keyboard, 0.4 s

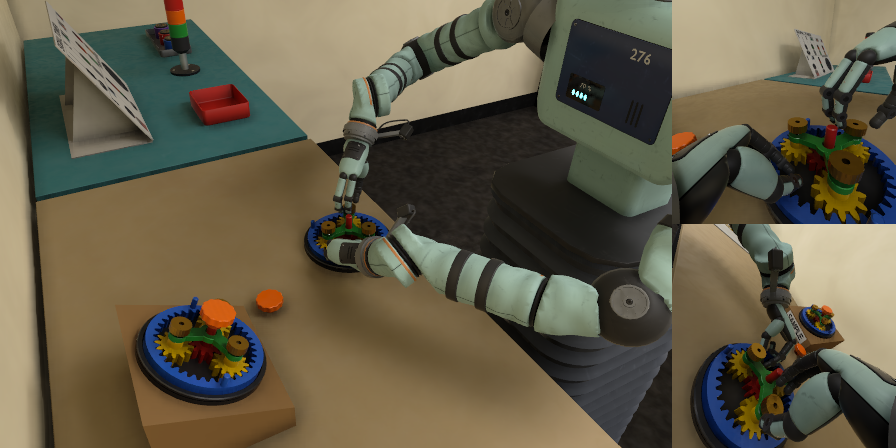R 28 555 815, -6 99 -11, -41 -13 -90, 35, tips 12 16 104, 18 63 105, 3 64 106. L 19 605 724, 9 72 69, 99 1 -14, 0, tips 15 -32 104, 14 -47 104, 5 -37 62. Base. Camera 620, 0 60 80, 100 0 0

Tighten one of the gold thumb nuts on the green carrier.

R> a1 r2 w1 q37 L> a1 f1 w1 thumb 2 -12 -5 index 2 12 -5 middle 0 0 -4
